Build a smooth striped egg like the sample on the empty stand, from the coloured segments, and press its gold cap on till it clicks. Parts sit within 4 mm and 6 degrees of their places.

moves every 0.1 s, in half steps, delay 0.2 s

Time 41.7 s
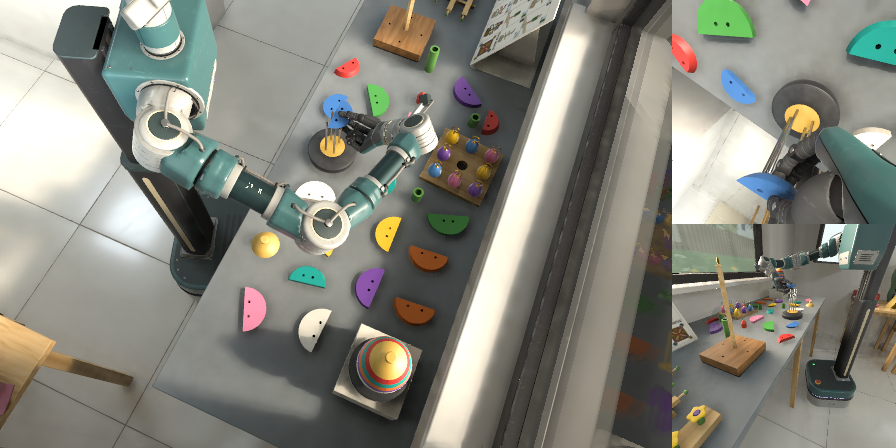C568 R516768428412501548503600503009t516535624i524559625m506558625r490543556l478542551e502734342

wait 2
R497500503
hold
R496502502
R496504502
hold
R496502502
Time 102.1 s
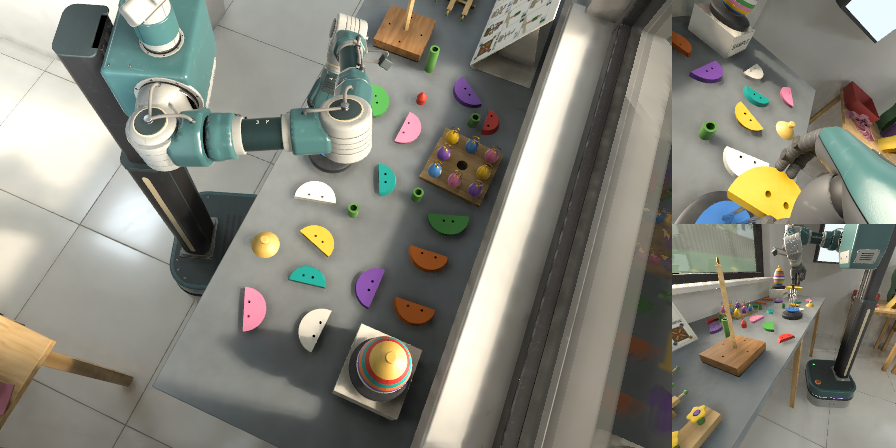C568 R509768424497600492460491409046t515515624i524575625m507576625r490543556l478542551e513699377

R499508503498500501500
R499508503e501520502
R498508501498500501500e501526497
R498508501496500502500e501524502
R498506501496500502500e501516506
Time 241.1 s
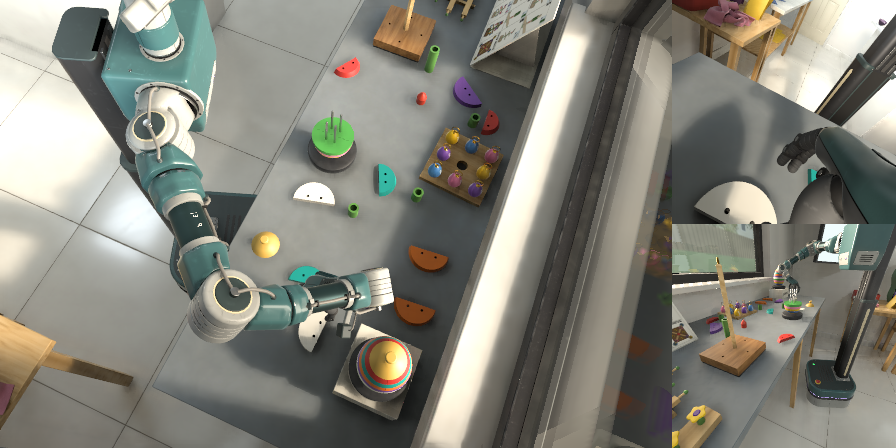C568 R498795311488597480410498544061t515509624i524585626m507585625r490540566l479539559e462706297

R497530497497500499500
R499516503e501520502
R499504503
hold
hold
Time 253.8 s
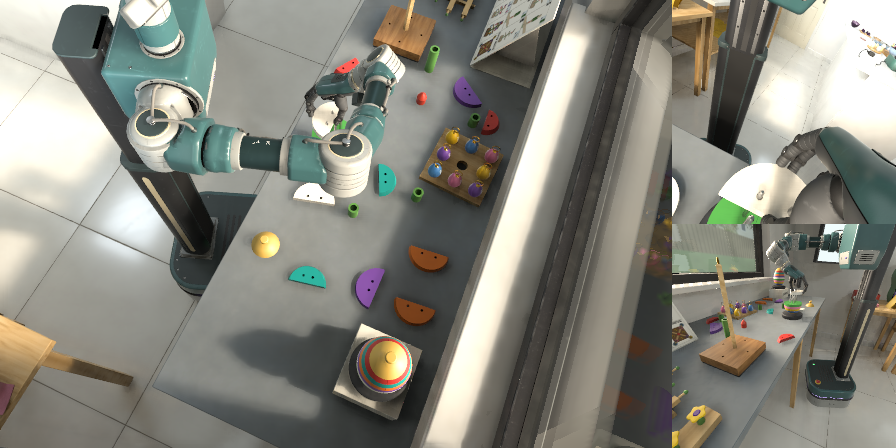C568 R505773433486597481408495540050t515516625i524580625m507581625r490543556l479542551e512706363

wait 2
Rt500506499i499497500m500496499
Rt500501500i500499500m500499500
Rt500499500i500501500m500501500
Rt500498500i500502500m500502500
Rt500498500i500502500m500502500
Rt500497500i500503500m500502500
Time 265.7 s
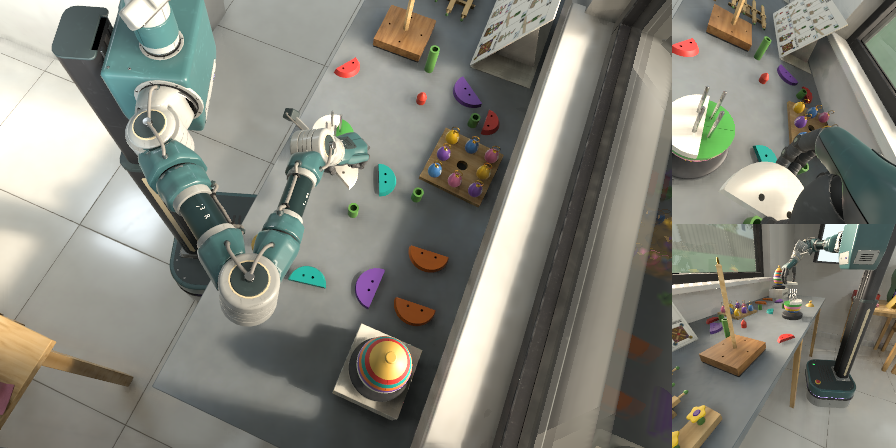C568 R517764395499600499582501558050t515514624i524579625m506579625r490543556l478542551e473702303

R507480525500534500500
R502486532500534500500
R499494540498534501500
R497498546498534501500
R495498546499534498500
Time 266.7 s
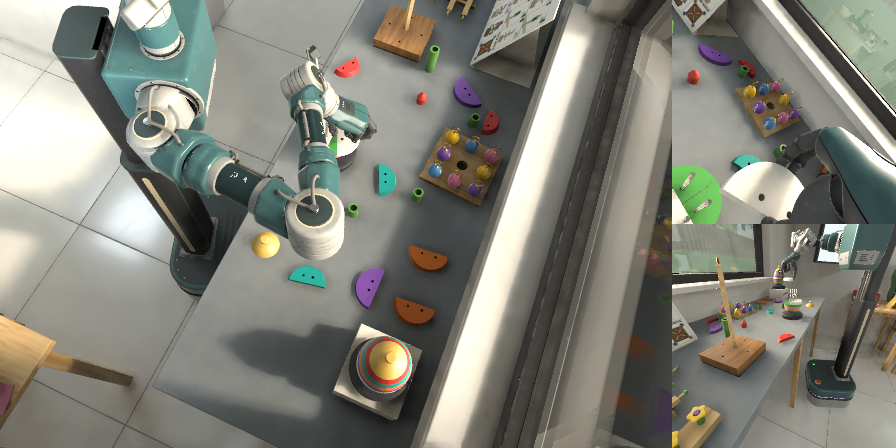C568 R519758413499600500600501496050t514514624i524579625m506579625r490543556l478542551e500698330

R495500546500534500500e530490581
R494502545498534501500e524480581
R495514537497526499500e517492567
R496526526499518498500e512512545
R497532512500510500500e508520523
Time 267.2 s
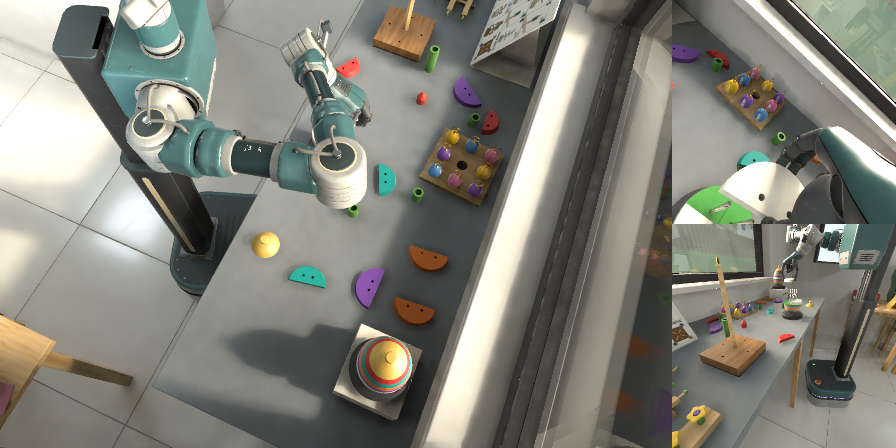C568 R518758425499600500594501465050t514514624i524579625m506579625r490543556l478542551e509695352

R498528505
R497518503
hold
hold
R496498502
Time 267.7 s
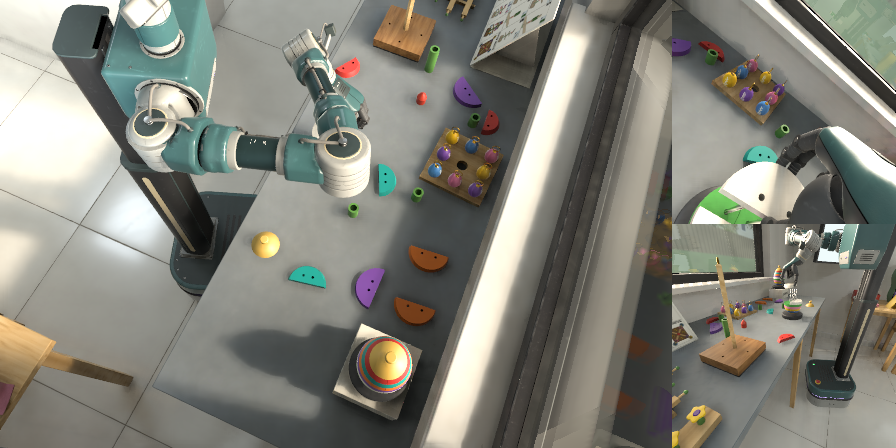C568 R518765428499600500591501459050t514514624i524579625m506579625r490543556l478542551e511698359

R496500502
R496502502
R495502502
R495502504497500499500
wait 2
R498502501
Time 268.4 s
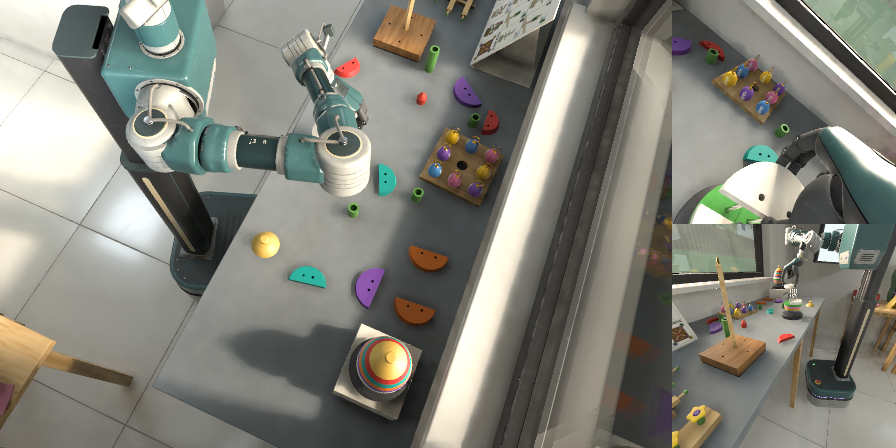C568 R517765428500600499591500459050t514514624i524579625m506579625r490543556l478542551e512699360

R498504501
R496504502
R496502502
R496502502
R496504502
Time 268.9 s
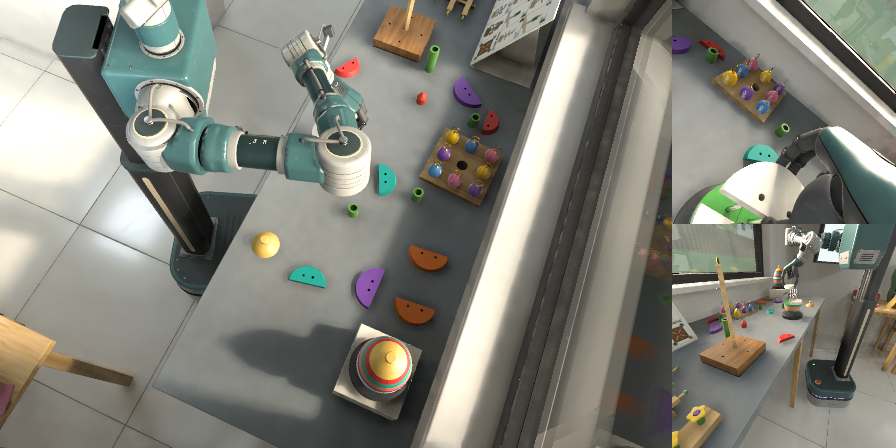C568 R517766428500600499591500459050t514514624i524579625m506579625r490543556l478542551e512699360

hold
R499502503
R499504503
R499504503
R499504503
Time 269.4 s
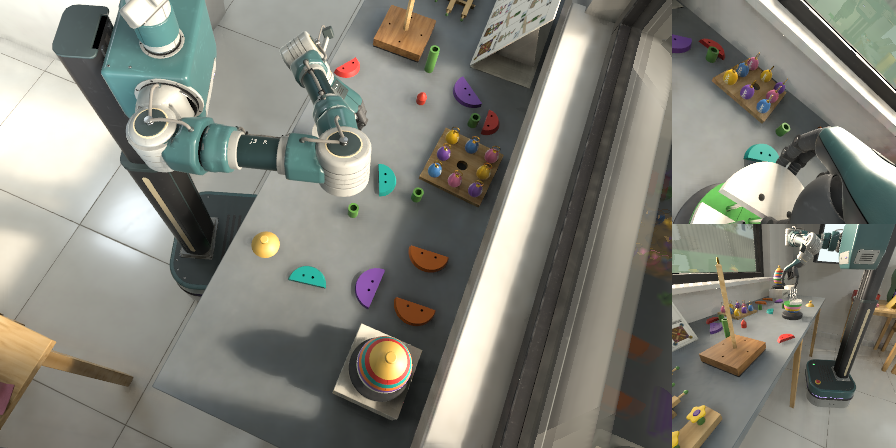C568 R517767428500600499591500459050t514514624i524579625m506579625r490543556l478542551e512700360

R499504503
R496506502
R496506502
R497508503t500512499i499494499m501493498
R497508503
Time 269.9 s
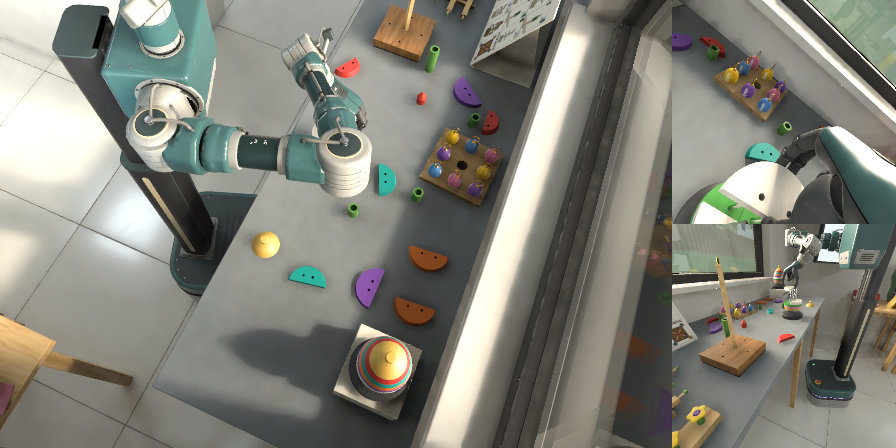C568 R517769428500600499591500459050t515514624i524579625m506579625r490543556l478542551e512701360

R496508502499500498500
R496508502
R497506503499500498500
R497506503499500498500
R496508502499500498500
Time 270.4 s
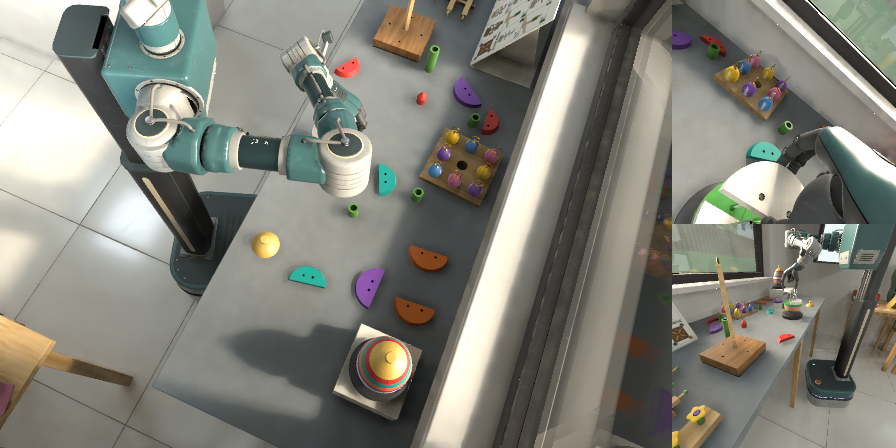C568 R517771428500600499591499459050t514514624i524579625m507579625r490543556l478542551e512702361

R496508502499500498500
R497506503499500498500
R497506503498500496500
R496508502
R496508502
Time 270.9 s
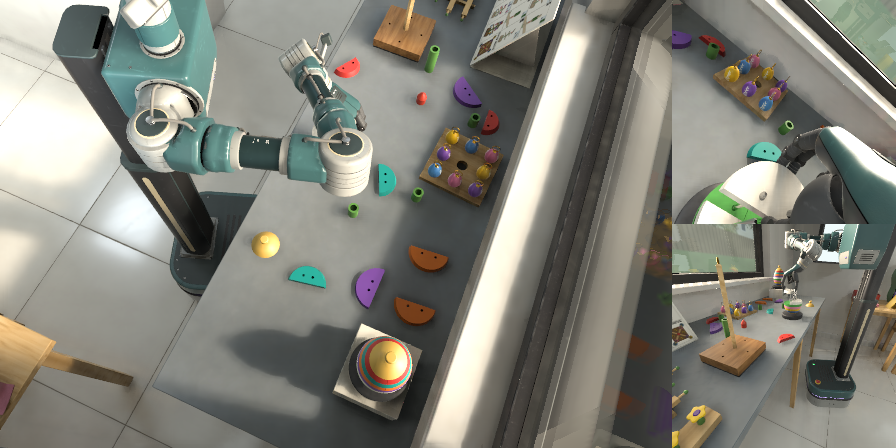C568 R517773428503600498591497459050t514515624i524579625m507579625r490543556l478542551e512703363

R496508502499500498500
R496508502
R497506503499500498500
hold
hold
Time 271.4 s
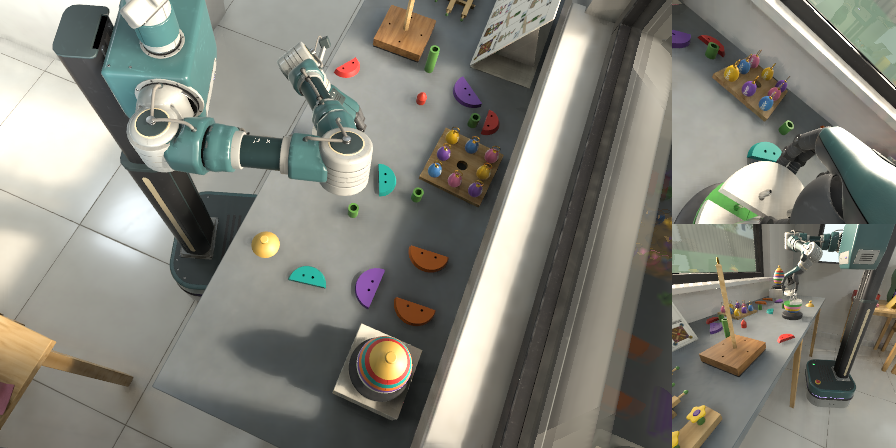C568 R517775428504600498591495459050t514515624i524579625m507579625r490543556l478542551e512705363

hold
Rt500506499i500497500m500496499
Rt500499500i500499500m500499500
Ri500501500m500501500
R496500502t500498500i500502500m500502500
Rt500498500i500502500m500502500
Rt500497500i500503500m500502500
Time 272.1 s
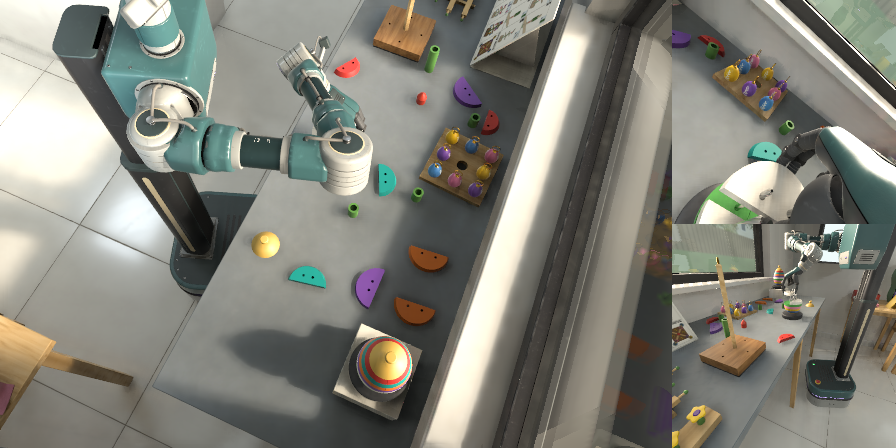C568 R517775428504600498591495459053t514513624i524581625m507581625r490543556l478542551e512705363

Rt500495500i500504500m500504500r500498504l501498502
Ri500503500r500499504l500499503
Rm499502500r500498507l501498506
Rl500499504
Rr500500504
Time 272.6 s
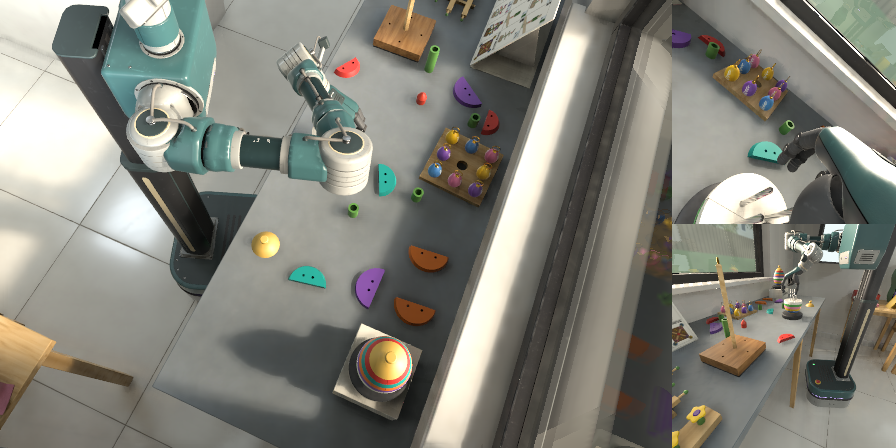C568 R517775428504600498591495459063t514508624i524585625m507586625r490541560l478541554e512705363

Rr500500502l500500502
Rr500500502
Rl500500502
Rr500500502
hold
Rl501499501
R499492503
R499480503r500499500
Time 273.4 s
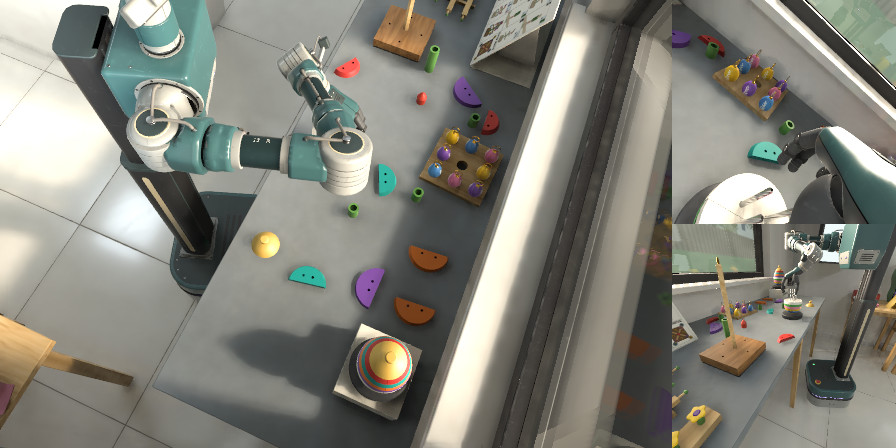C568 R517775428504600498591495459063t514508624i524585625m506586625r490541566l478540559e512705363

R496464502e498472496
R496450502
R508444494500496500500
R531450481500492500500
R553466467500488500500
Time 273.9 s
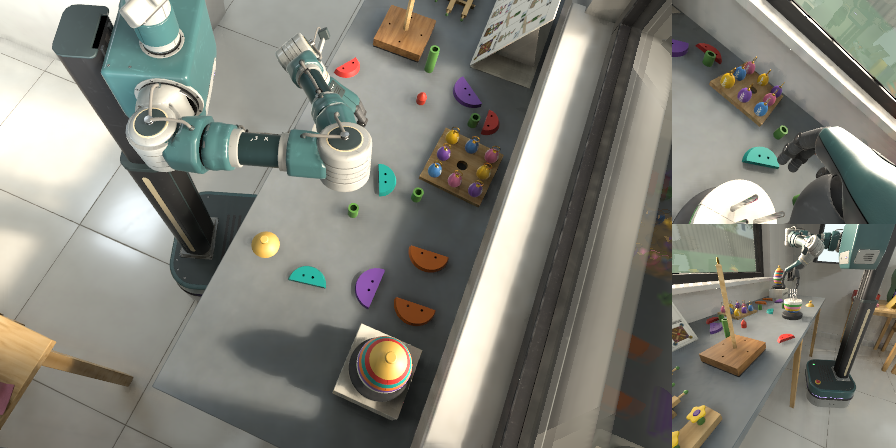C568 R518765427504600498592495460063t514508624i524585625m506586625r490540566l479539560e512698361

R568484456500484500500
R568494456500484500500e476486432
R558498463499486498500
R546498475499488498500
R534498482500492500500
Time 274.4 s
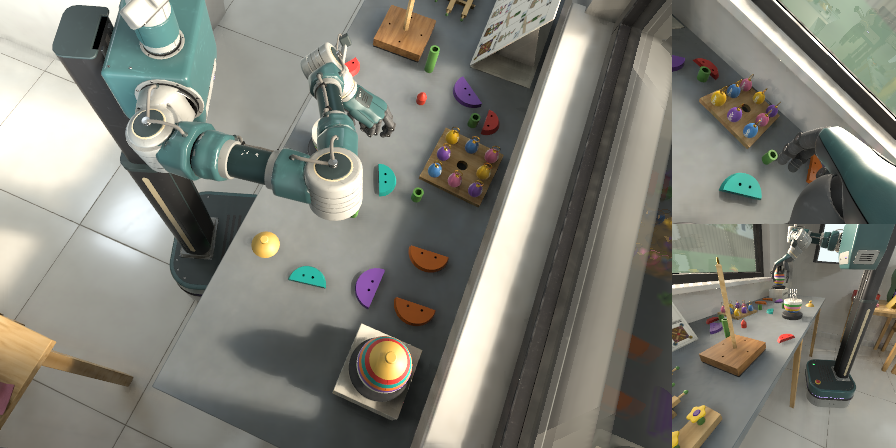C568 R533760417504600498596495471063t514508624i524585625m506586625r490540566l479539560e507693346

R519498489500496500500
hold
R500500500
hold
hold
B500500503
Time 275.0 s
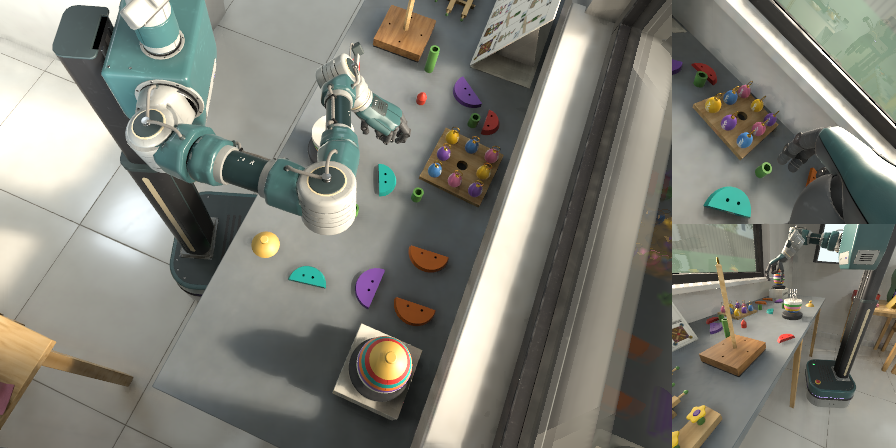C568 R539760413504600498597495476063t514508624i524585625m506586625r490540566l479539560e504693340

B501500512
B502500526
B503501540
B505501551
B506501560
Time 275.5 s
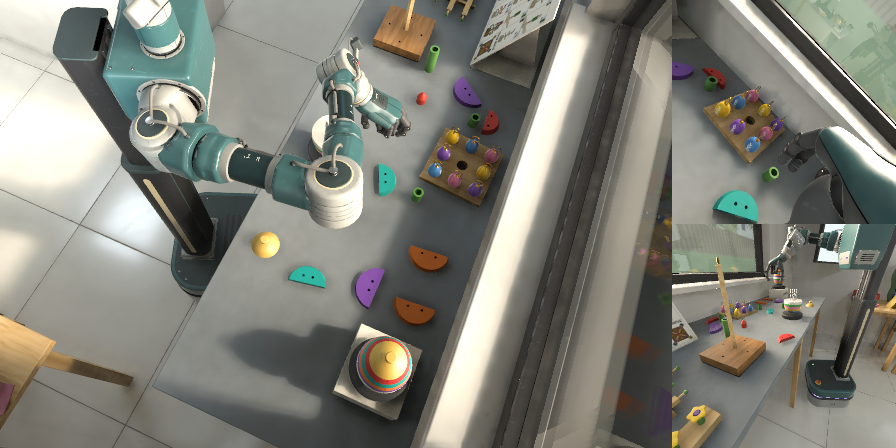C568 R540760422505600499598495483063t514508624i524585625m506586625r490540566l479539560e510693346

B506501567
B506502572
B506502574
B506502574
B505502571
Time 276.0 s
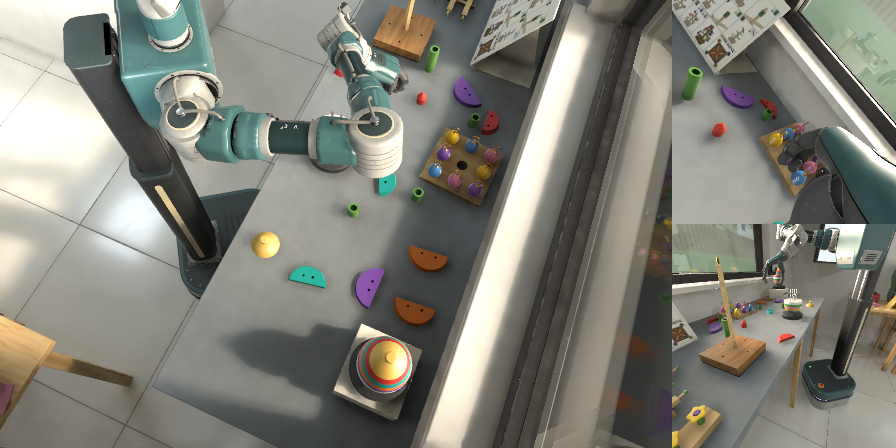C568 R538760454505600500600495509063t514508624i524585625m506586625r490540566l479539560e529693373

B505501565
B505501557
B504501548
B503501536
B502500523
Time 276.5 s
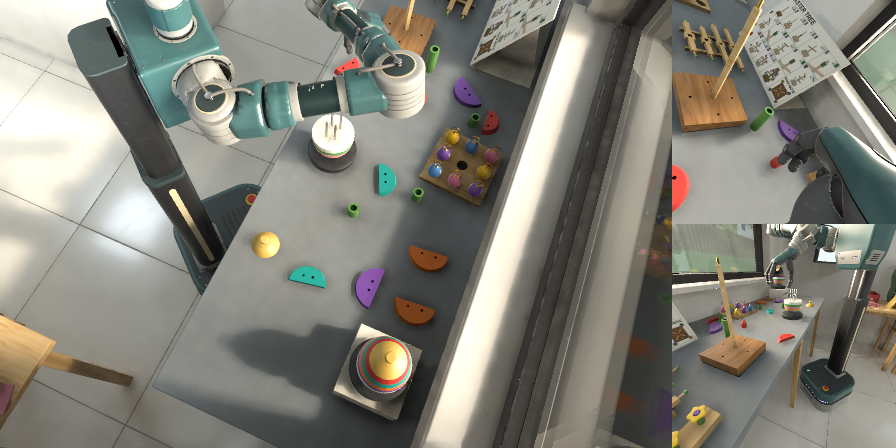C568 R530760481505600501595495530063t514508624i524585625m506586625r490540566l479539560e537693397

R496498500 B501500510
hold
hold
hold
hold
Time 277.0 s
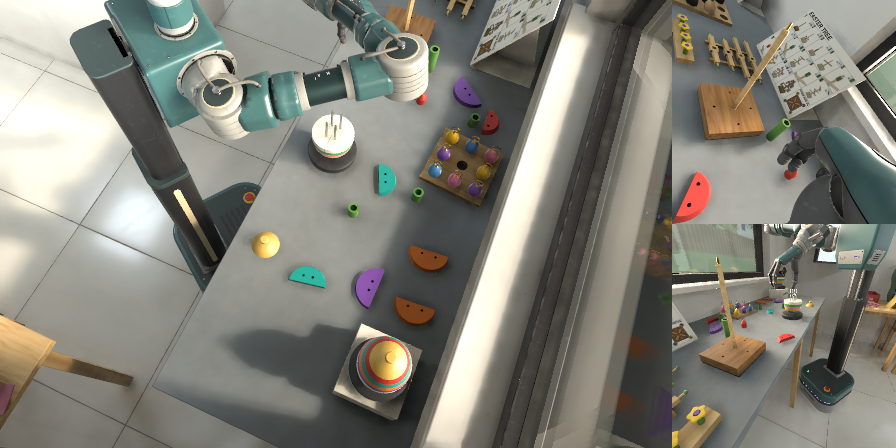C568 R526760487505600501593495536063t514508624i524585625m506586625r490540566l479539560e539693407

R509504500t501498500i500502500m500502500
R523508498i500503500m500503500
R538512496500498500500
R551518496t500499500
R564524495501498502500
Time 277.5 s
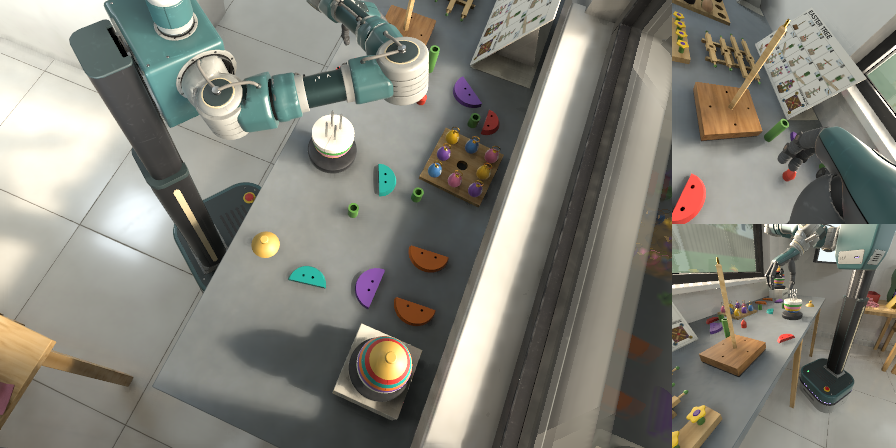C568 R531762487505600501593495536067t515506624i524588625m506588625r490540566l479539560e540695404

R574528495499498503500e505514467
R580526492e504512470
R578524493500498500500e503514472
R577526496501496502500e503518477
R579526495e502518486
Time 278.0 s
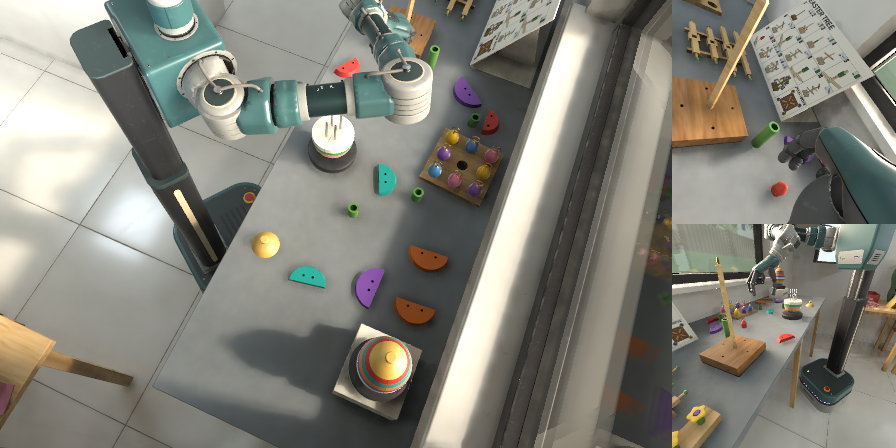C568 R550768485503600500593497538068t515506624i524588625m506589625r490540566l479539560e541698397

R581526494500498500500
R581528494500498500500
R578528493500498500500
R578526493500498500500
R578528493
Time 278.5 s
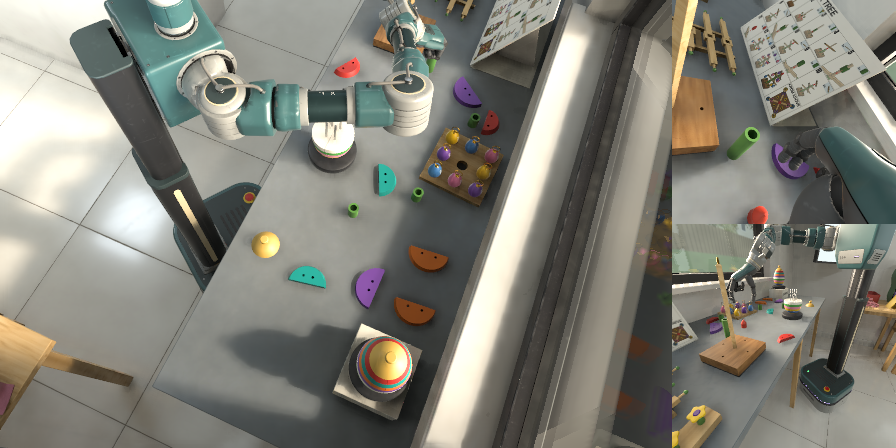C568 R572776484501600500591499540068t515506624i524588625m506589625r490540566l479539560e542703394

R579530495500498500500e499522516
R577532496e498522525
R575534496502500499500e497528532
R575534496
R571538496
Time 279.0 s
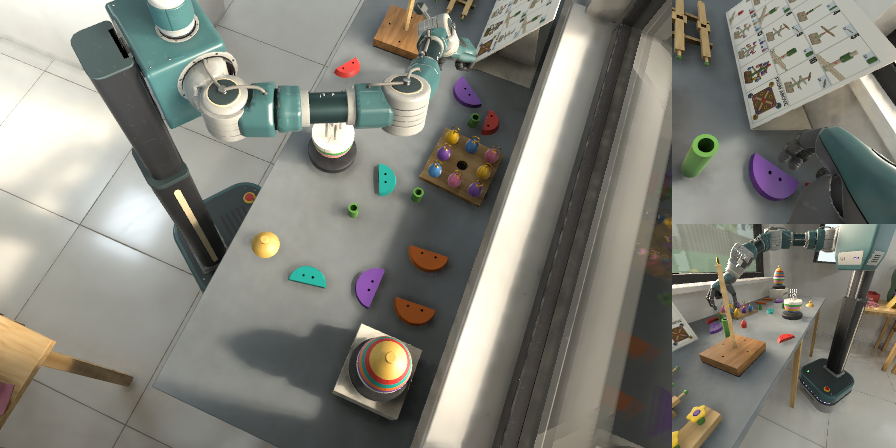C568 R597786482500600500591500542068t515506624i524588625m506589625r490540566l479539560e541710399

R548548498
R522550501
R504544500
R498530501
R496514502
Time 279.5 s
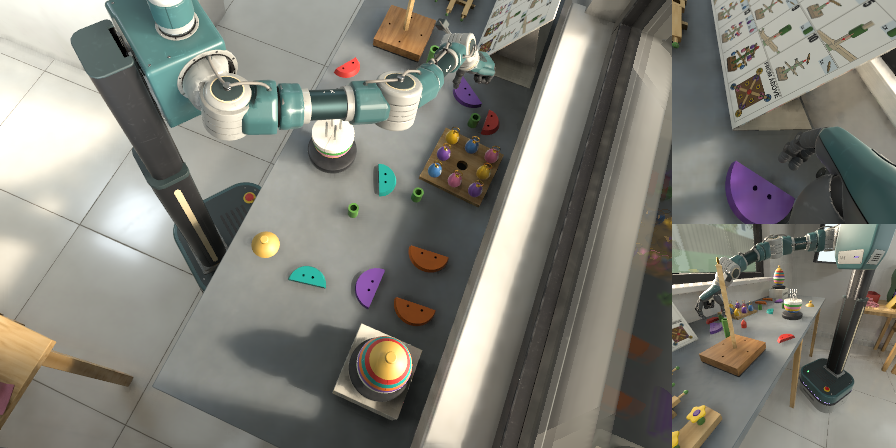C568 R609798481500600500591500542068t515506624i524588625m506589625r490540566l479539560e539721408

R496504502
hold
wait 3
R495496498
hold
hold
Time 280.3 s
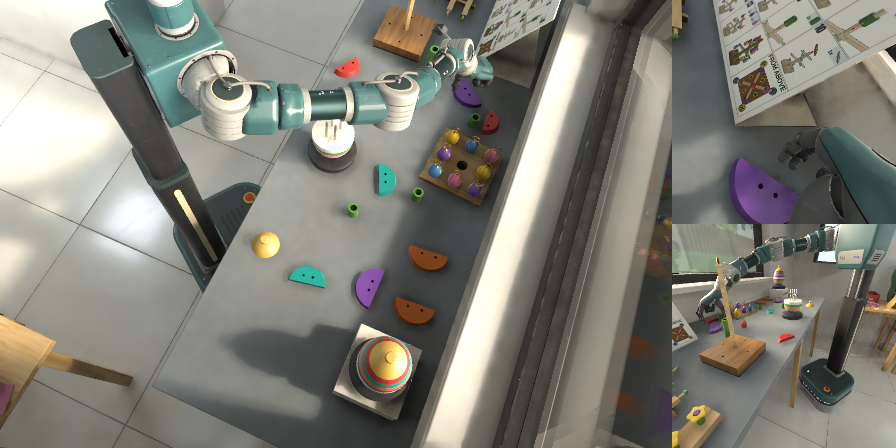C568 R609801481500600500591500542068t515506624i524588625m506589625r490540566l479539560e539722409

hold
hold
R496502502
R497506499500498500500
R497508499
R497508499500498500500
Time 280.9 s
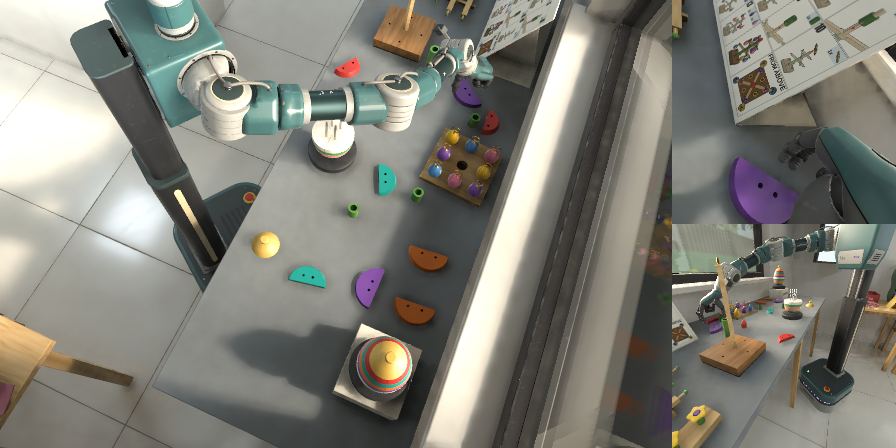C568 R609801481500600500591500542068t515506624i524588625m506589625r490540566l479539560e539722408

R498508501498498501500
R497508499
R497508499
R496508500
R496508500
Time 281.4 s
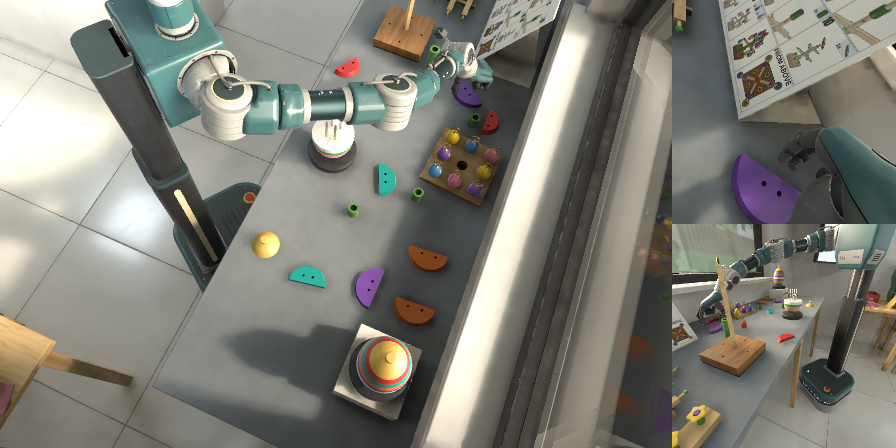C568 R609804481500600499590501543068t515506624i524588625m506589625r490540566l479539560e538724410

R496510500
R496508500
R496508500
R496508500
R496508500
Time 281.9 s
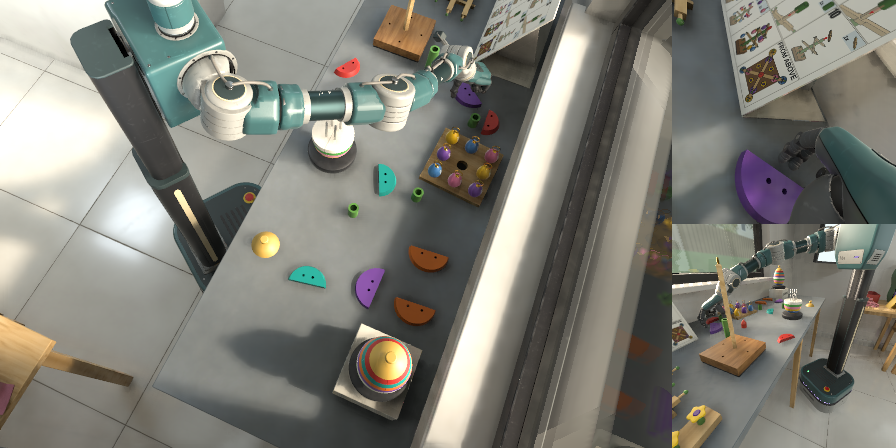C568 R609807481500600499590501543068t515506624i524588625m506589625r490540566l479539560e537727411

R497506499
R496504500
hold
R496500502
R496500500
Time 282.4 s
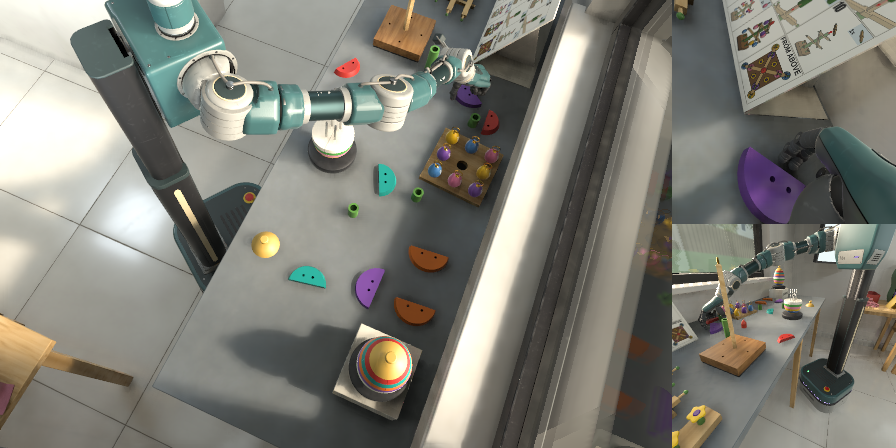C568 R609809481500600499590501543068t515506624i524588625m506589625r490540566l479539560e537728412

R496500500
hold
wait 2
Rt500506500i500494500m500494500
Rt500512500i500488500m500489500
Rt500512500i500488500m500488500
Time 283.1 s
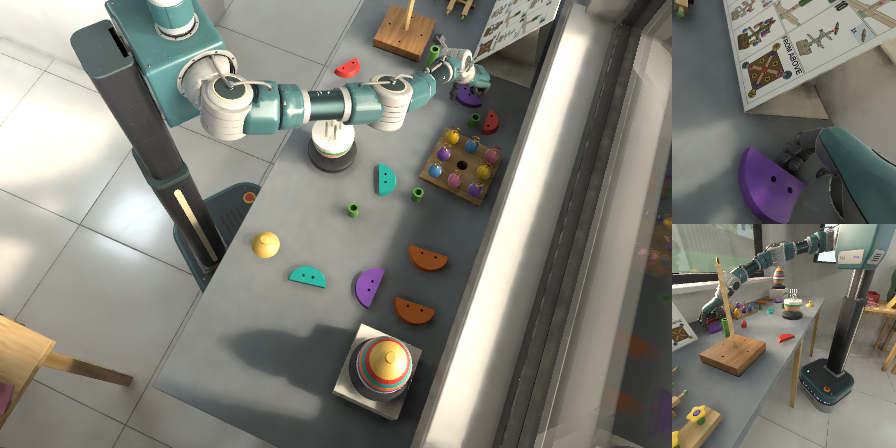C568 R609809481500600499590501543068t515506624i524588625m506589625r490540566l479539560e536728413

Rt500503500i499499500m500499500
Rt500507499i499498500m500499499r500501498l500501498
Rt501513499i499496500m500497499r500500497l500500497
Rt501513498i500493499m500494498
Rt501514498i500491499m500492498r500500497l501500497
Ri499490499m500491499r500500497
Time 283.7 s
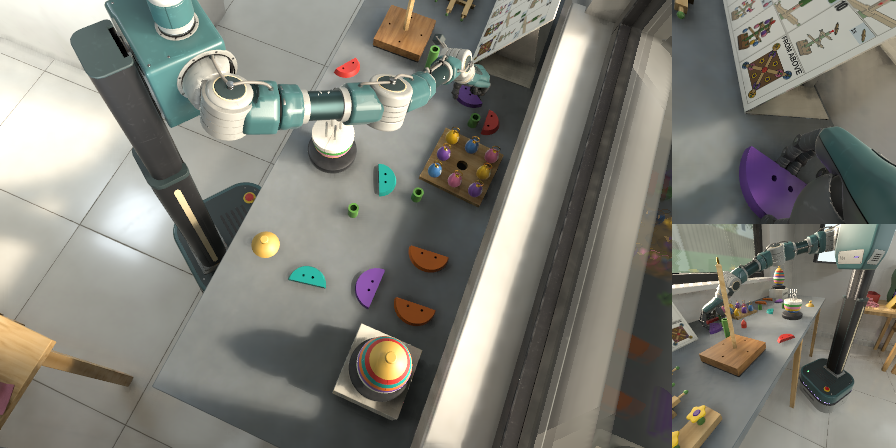C568 R609809481500600499590501543049t515516624i523580626m506580625r490540564l479539557e536728413

Ri499491499l501501498
Rr500500497l500500498
Rl500500498
hold
Rt501515498m500493498r500501497l500501498
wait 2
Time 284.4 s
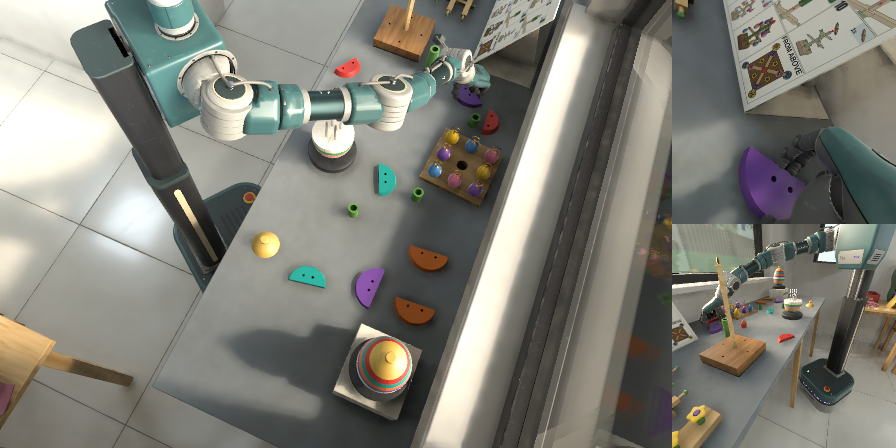C568 R609809481500600499590501543048t515515624i524579625m507579625r490540559l479540553e536728413

hold
Ri500492499r500501499l500501499
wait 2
R495492498m499493499r500502499
R495486498
R496478500
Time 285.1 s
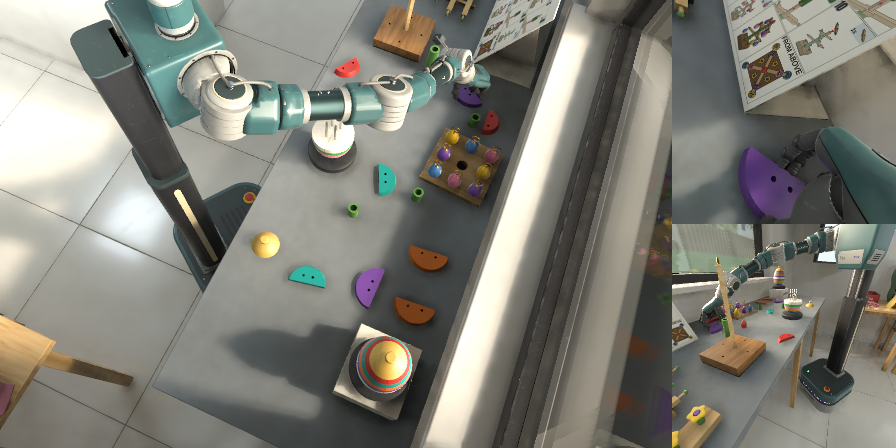C568 R609809481500600499590501543048t515515624i524578625m507579625r490542556l478541551e536728413

R494472501e506480495
R496466500
R496468500
R496480500
hold
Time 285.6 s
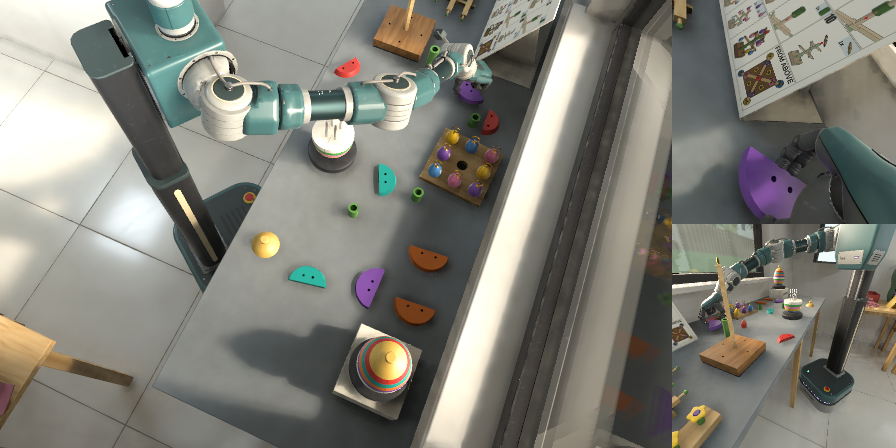C568 R609804481500600499590500543048t515515624i524578625m506579625r490543556l478542551e538724410

hold
R487486500500496500500
R476474500500492500500
R467462500500490500500
R457456502500486500500
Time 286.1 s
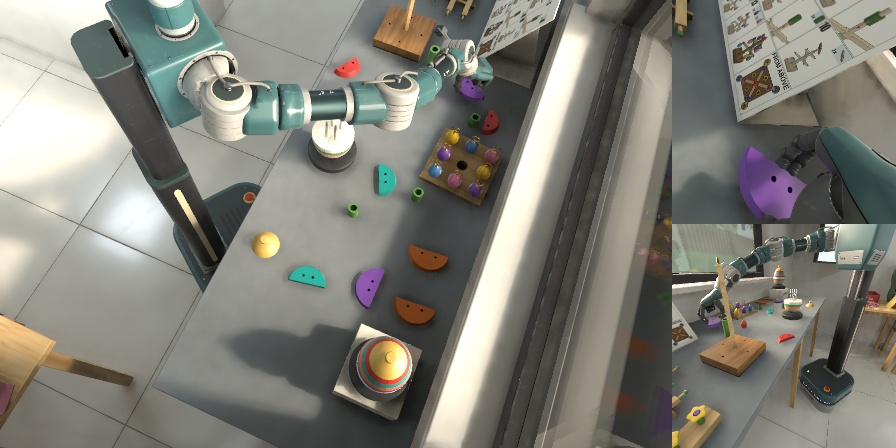C568 R608801481499600499590501544048t515515624i524578625m506579625r490543556l478542551e539722408

R446446503500482500500
R435440503500478500500e508460455
R426442505500474500500e505458458
R420448508499472503500
R415456512499470503500
